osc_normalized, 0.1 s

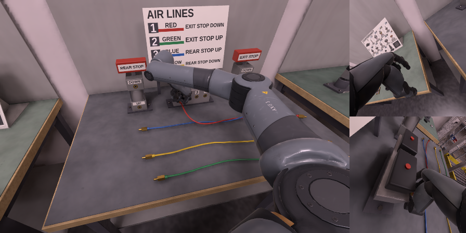R 644 -346 42, 8 14 -99, -55 -82 -16, 1, tips 15 33 106, 25 57 110, 6 45 63, -14 43 57. L 438 374 164, 0 0 -100, -100 -1 0, 38, tips 17 -9 123, 27 -84 125, 6 -44 75, -13 -40 67. Base. Head -28 42. Camera 122 -39 495, 66 -35 -67, -47 -88 0

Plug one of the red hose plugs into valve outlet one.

[-0.006, 0.003, 0.001, 0.000, 0.000, 0.000, 1.00, 0.000, 0.000, 0.000, 0.000, 0.000, 0.000, 0.000, 0.000, 0.000, 0.000, 0.000, 0.000, 0.000, 0.000, 0.000, 0.000, 0.000, 0.000, 0.20, 0.000, 0.000, 0.000, 0.000, 0.000, 0.000, 0.000, 0.000, 0.000, 0.000, 0.000, 0.000, 0.000, 0.000, 0.000, 0.000, 0.000]
